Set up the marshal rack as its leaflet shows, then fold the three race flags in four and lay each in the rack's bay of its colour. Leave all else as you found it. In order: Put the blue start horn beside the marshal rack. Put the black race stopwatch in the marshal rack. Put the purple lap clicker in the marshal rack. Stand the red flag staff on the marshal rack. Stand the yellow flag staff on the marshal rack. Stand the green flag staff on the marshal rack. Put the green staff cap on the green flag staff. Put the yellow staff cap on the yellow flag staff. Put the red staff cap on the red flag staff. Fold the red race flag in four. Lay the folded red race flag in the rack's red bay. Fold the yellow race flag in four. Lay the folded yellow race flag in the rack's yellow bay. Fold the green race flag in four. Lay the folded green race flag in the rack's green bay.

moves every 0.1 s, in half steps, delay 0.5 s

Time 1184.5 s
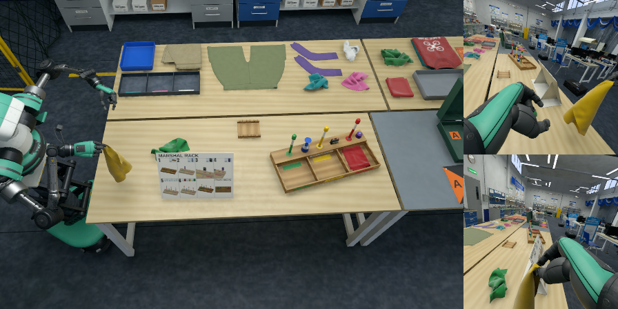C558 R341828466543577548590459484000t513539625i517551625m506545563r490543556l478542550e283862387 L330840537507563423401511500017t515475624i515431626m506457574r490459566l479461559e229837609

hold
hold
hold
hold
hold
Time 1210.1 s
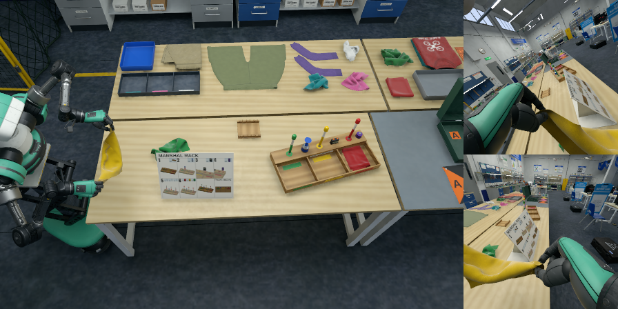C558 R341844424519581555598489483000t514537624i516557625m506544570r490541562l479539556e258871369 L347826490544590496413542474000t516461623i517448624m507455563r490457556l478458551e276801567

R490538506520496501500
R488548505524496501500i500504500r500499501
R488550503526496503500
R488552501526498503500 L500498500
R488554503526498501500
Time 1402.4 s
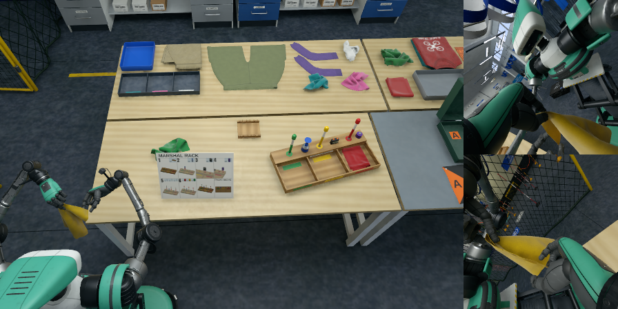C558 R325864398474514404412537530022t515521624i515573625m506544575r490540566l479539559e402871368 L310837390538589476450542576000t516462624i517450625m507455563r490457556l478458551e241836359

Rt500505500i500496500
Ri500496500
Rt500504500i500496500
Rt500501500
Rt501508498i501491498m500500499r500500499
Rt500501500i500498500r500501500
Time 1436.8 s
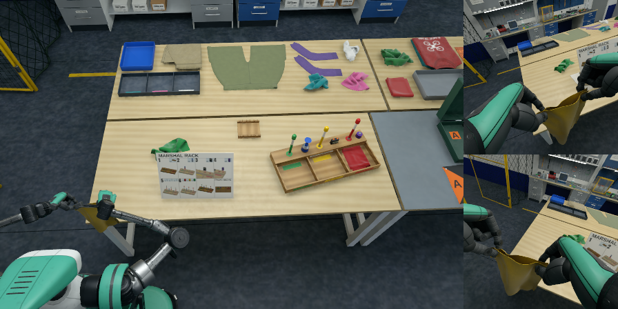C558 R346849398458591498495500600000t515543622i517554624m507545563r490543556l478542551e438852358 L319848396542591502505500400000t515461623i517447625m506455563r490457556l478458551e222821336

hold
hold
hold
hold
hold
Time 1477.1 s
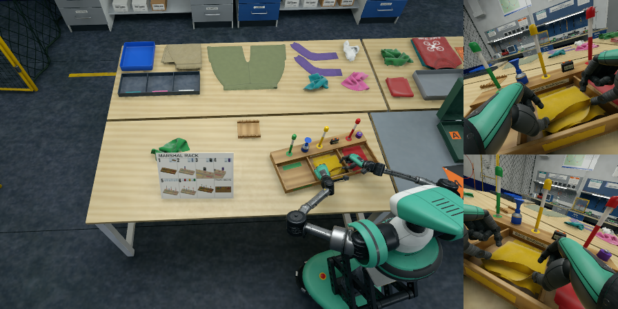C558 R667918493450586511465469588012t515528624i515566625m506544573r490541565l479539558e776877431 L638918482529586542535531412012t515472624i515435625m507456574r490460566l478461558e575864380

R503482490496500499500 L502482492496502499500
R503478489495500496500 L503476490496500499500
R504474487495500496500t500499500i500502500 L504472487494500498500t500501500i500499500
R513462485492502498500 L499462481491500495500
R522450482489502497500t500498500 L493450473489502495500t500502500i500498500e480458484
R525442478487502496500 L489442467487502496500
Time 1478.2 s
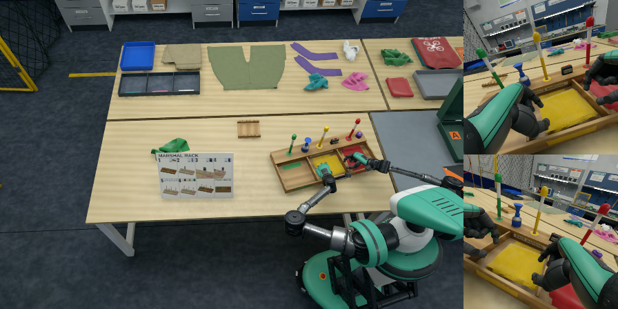C558 R670908489453588504465477591015t515526624i516567625m506544574r490540566l478539560e780872432 L638908476532588535535523409015t515474624i515433625m507456574r490460566l479461559e572857378

R553452470493504488500i500502500e535454488 L469456449488502507500
R555452470493504488500t500497500i500503500 L471456452488504507500t500503500i500498500
R554454472492504485500i500502500 L470454453486504506500
R552452472492504485500t500498500i499502500 L468452453486504506500t501502500i500497500
R553454470493504488500i500501500 L468452453486504506500
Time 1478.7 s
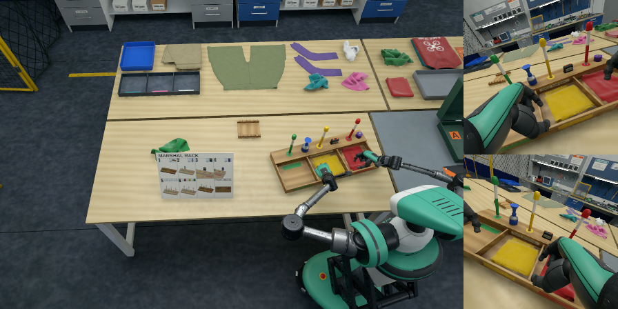C558 R681895481460592499467487594018t515523624i515570625m506544574r490540566l479539560e788863430 L632895465532592523532513406019t515476624i515429625m507456574r490460566l479461559e567847370

R550456471493504488500i500501500 L472454454488504505500t500501500
R533472481 L482468470493502504500
R512488493 L493488488
hold
hold
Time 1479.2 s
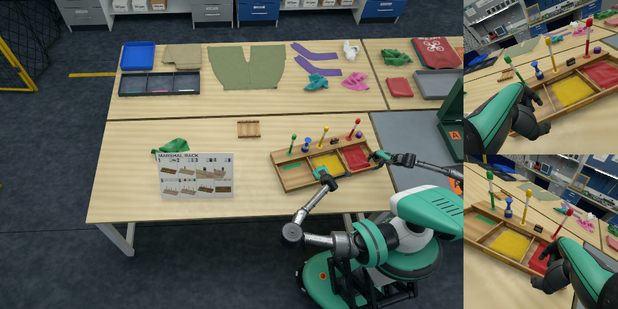C558 R695884474471596495470496595023t515520624i515573625m506544574r490540566l479539560e796852426 L624884453527596512529504404024t515480624i515426625m507456574r490460566l479461559e563841358

hold
hold
hold
B500502500
R500500500 B499507499
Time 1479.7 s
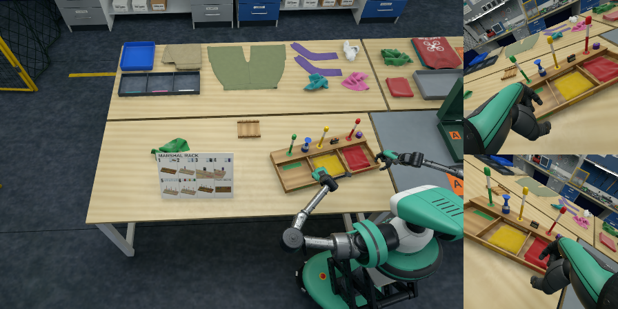C558 R701879470475597493472500596024t515520624i515574625m506544574r490540566l479539560e800848423 L621879447525597508528500404025t515480624i515426625m507456574r490460566l479461559e563838352

B498513497
B497519496
B496524496
B495529495
B495533493
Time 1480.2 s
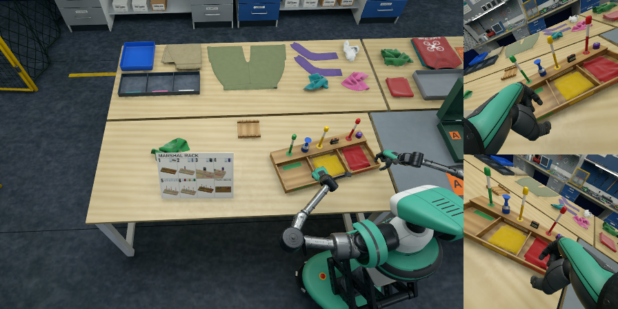C558 R701879470475596493472500596024t515520624i515574625m506544574r490540566l479539560e800848423 L621879447525597508528500404025t515480624i515426625m507456574r490460566l479461559e562838352

B494538492
B494543492
B493547492
B493550491
B491553490
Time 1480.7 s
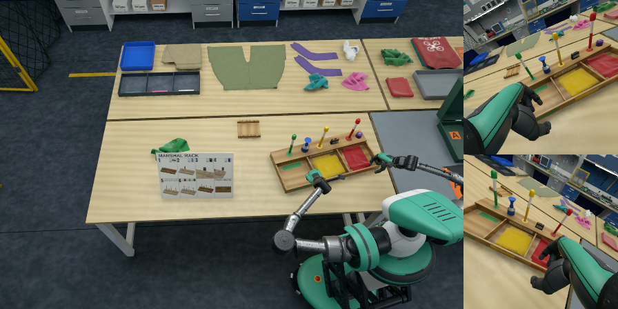C558 R692879465475597493473500596024t515520624i515574625m506544574r490540566l479539560e792848417 L612879443525597507527500404025t515480624i515426625m507456574r490460566l479461559e553838350

B491556489
B491558489
B492560488
B491562488
B491563488
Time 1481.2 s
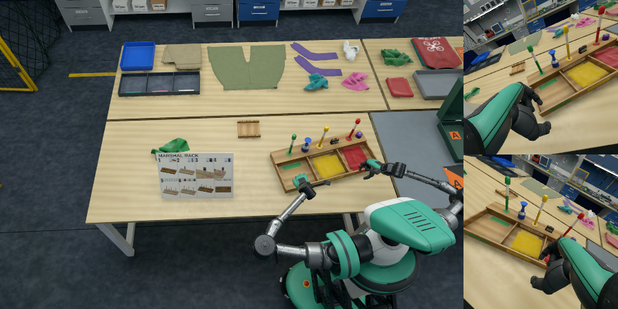C558 R674879455475597494476500597024t515520624i515574625m506544574r490540566l479539560e773848405 L593879436525597506524500403025t515480624i515426625m507456574r490460566l479461559e533838345

B490562489
B491562488
B491561488
B491560488
B491558489
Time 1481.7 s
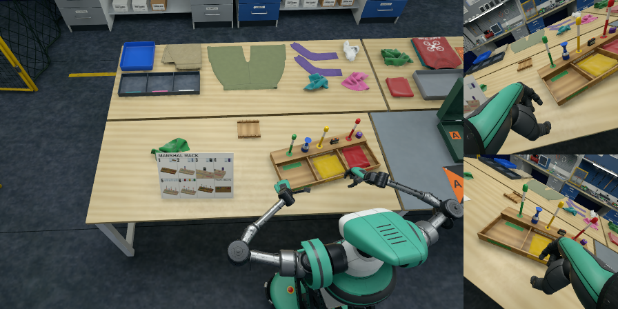C558 R650879443474597495480500598024t515520624i515574625m506544574r490540566l478539560e748848389 L569879427525597505520500402025t515480624i515426625m507456574r490460566l479461559e506838338

B492556490
B492553490
B492550491
B493546491
B494542492
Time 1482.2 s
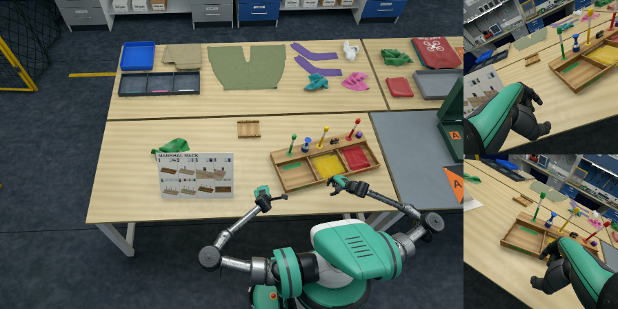C558 R625879432474597496484500599024t515520624i515574625m506544574r490540566l479539560e721848373 L544879419526597504516500401025t515480624i515426625m507456574r490460566l479461559e476838333

B494538492
B495534494
B496528495
B496523496
B497518496
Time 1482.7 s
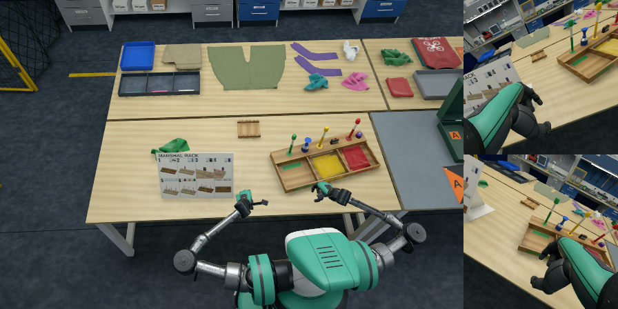C558 R604879423474597497487500599024t515520624i515574625m506544574r490540566l479539560e697848361 L522879413526597504512500401025t515480624i515426625m507456574r490460566l479461559e452838329

B498513497
B499507499
hold
B500503500
B500507499
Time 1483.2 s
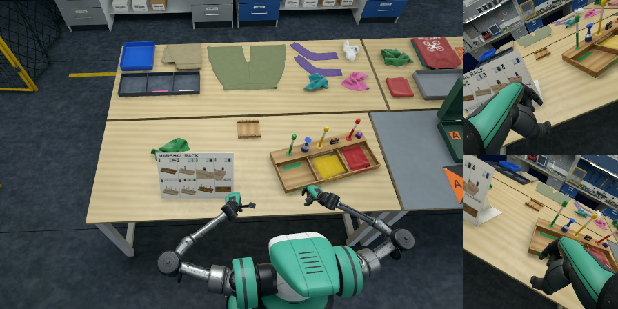C558 R592879419474597497489500599024t515520624i515574625m506544574r490540566l479539560e682848354 L509879410526597503510500401025t515480624i515426625m507456574r490460566l479461559e436838328

B500512499
B500516498
B500521498
B500525498
B500528498
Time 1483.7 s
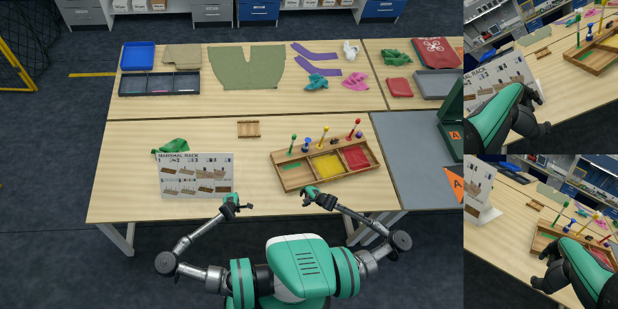C558 R590879418474596497490500599024t515520624i515574625m506544574r490540566l479539560e679848353 L508879410526597503510500400025t515480624i515426625m507456574r490460566l479461559e433838327

B500532497
B499536496
B499540496
B499544496
B500547495
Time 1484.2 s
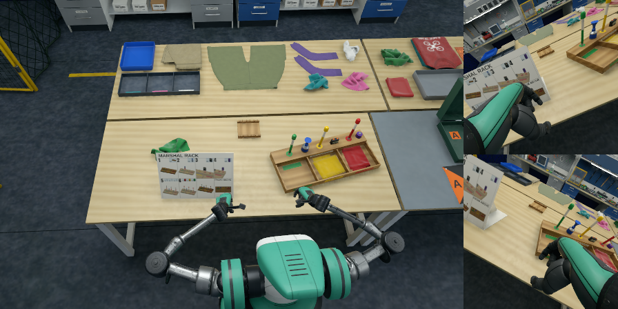C558 R581879417474597498490500600024t515520624i515574625m506544574r490540566l479539560e670848351 L498879409526597503509500400025t515480624i515426625m507456574r490460566l479461559e424838327

B500550495
B500552495
B499556495
B500558494
B500560494
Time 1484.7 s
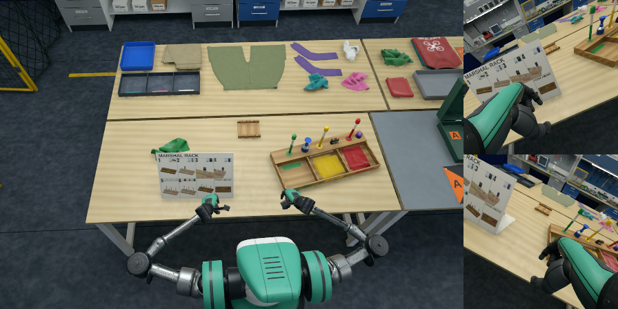C558 R562879414474596498492500600024t515520624i515574625m506544574r490540566l479539560e652848348 L480879407526597502508500400025t515480624i515426625m507456574r490460566l479461559e405838327

B500562494
B499564494
B499566494
B499567494
B500568494
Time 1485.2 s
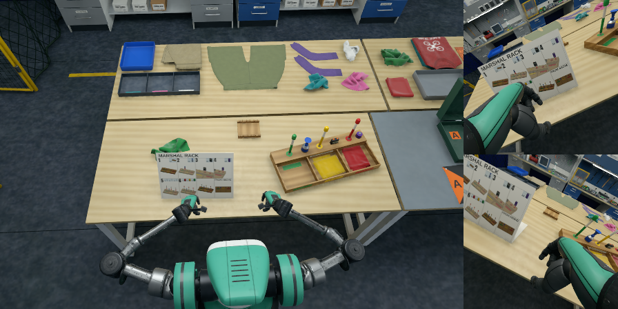C558 R537879411474597498494500600024t515520624i515574625m506544574r490540566l479539560e626848343 L454879406526597502506500400025t515480624i515426625m507456574r490460566l479461559e379838327

B500568493
B500569493
B499570493
B499570494
B499569494
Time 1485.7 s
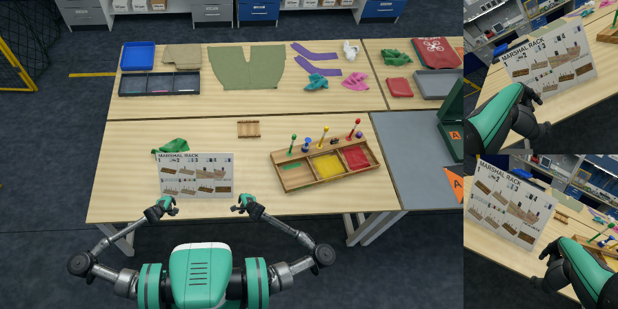C558 R506879408474597499496500600024t515520624i515574625m506544574r490540566l479539560e594848338 L423879405526597501504500400025t515480624i515426625m507456574r490460566l479461559e347838327

B500568494
B500567493
B500566493
B499565494
B499564494
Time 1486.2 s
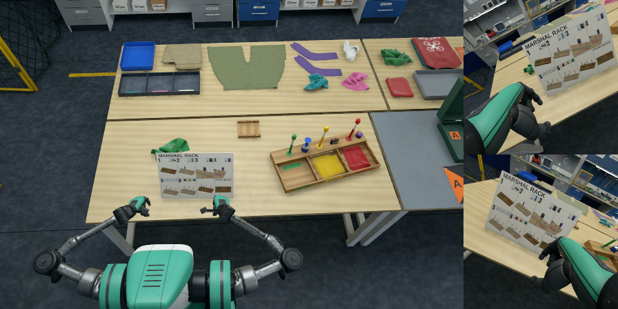C558 R474879405474597500498500600024t515520624i515574625m506544574r490540566l479539560e560848333 L391879404526597501502500400025t515480624i515426625m507456574r490460566l479461559e313838328

B500562494
B500559494
B500557495
B499554495
B500552495
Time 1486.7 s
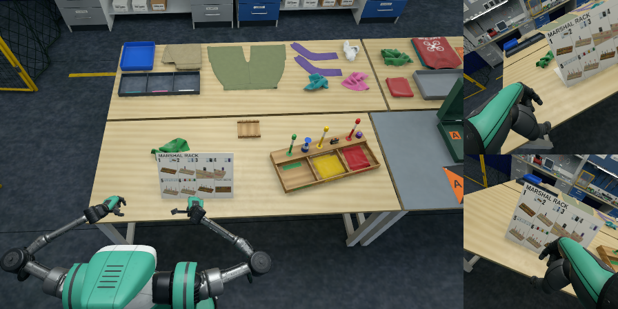C558 R443879404474597500500500600024t515520624i515574625m506544574r490540566l479539560e527848330 L360879405526597500499500400025t515480624i515426625m507456574r490460566l479461559e280838330

B499548495
B500546496
B499542496
B500539496
B500534497
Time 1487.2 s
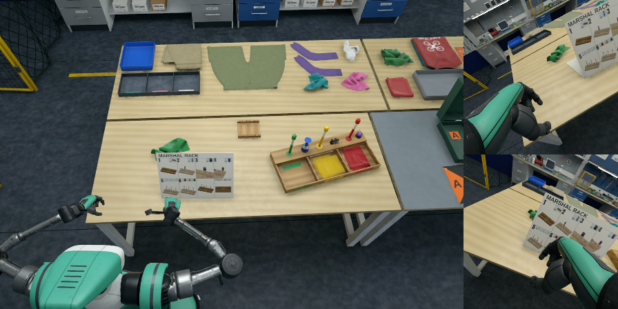C558 R415879403474597501502500600024t515520624i515574625m506544574r490540566l479539560e498848328 L333879405526597500497500400025t515480624i515426625m507456574r490460566l479461559e251838333

B500531497
B499527497
B499523498
B500519499
B500515499
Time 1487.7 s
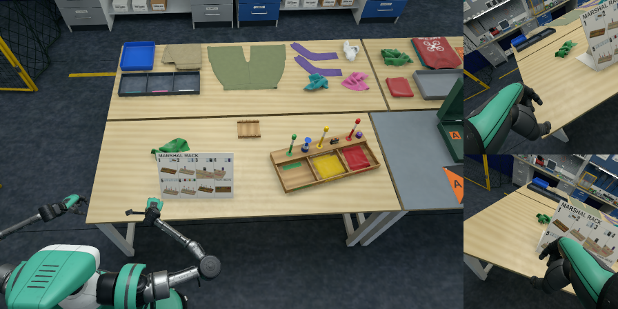C558 R395879403474597501504500600024t515520624i515574625m506544574r490540566l479539560e476848326 L312879406526597499496500400025t515480624i515426625m507456574r490460566l479461559e229838335

B500510499
B500506499
B500503498
B499505494
B498510487
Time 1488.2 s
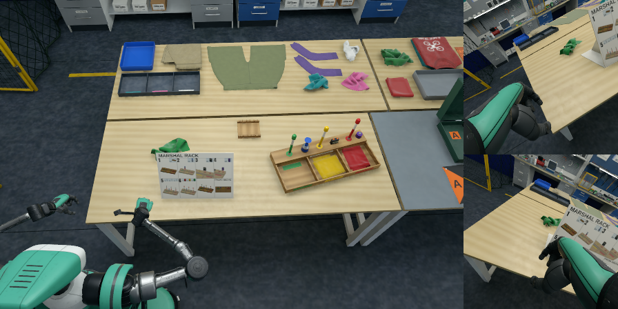C558 R384879402474597501505500600024t515520624i515574625m506544574r490540566l479539560e463848325 L301879407526597499495500400025t515480624i515426625m507456574r490460566l479461559e216838336

B498518478
B497525470
B496531463
B495537456
B495542449
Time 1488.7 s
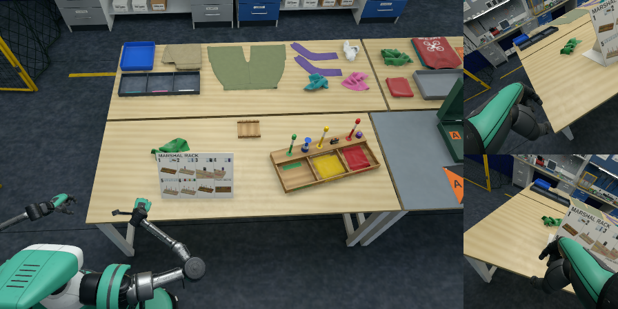C558 R383879402474596502506500600024t515520624i515574625m506544574r490540566l479539560e460848324 L300879407526597499494500400025t515480624i515426625m507456574r490460566l479461559e213838337

B495547442
B495551438
B495555434
B495558430
B494559428
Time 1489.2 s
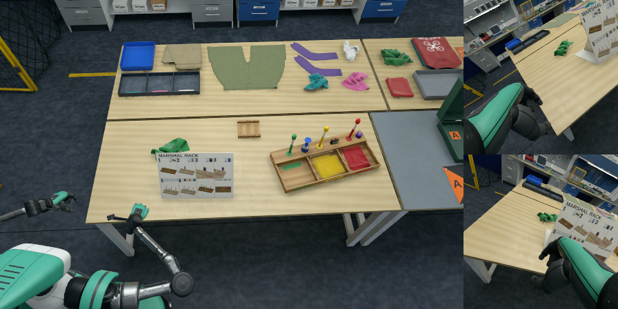C558 R380879394474596505518500598024t515520624i515574625m506544574r490540566l479539560e449848309 L299879410525597496482500402025t515480624i515426625m507456574r490460566l479461559e205838350

B494560427
B494561427
B495561427
B495558429
B495556432
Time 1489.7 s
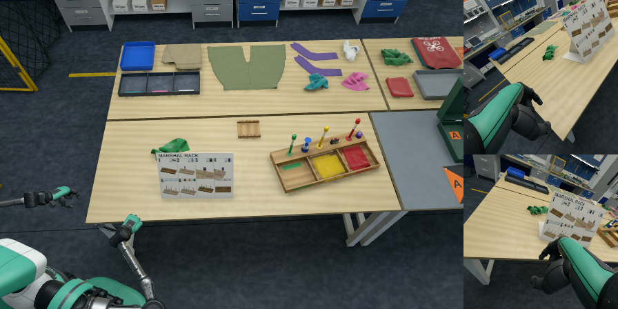C558 R374879382476597511540500592024t515520624i515574625m506544574r490540566l479539560e423848284 L299879415524597490460500409025t515480624i515426625m507456574r490460566l479461559e194838377

B494553435
B494550440
B495545445
B496540452
B496534458
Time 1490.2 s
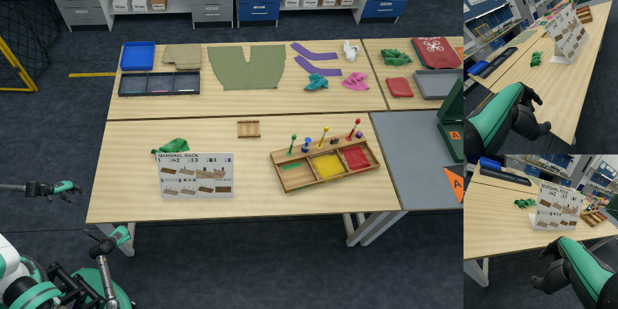C558 R364879370480597516562500579024t515520624i515574625m506544574r490540566l479539560e387848263 L299879421521597484438500422025t515480624i515426625m507456574r490460566l479461559e189838411

B496528466
B497521474
B498515482
B499508490
B500505495
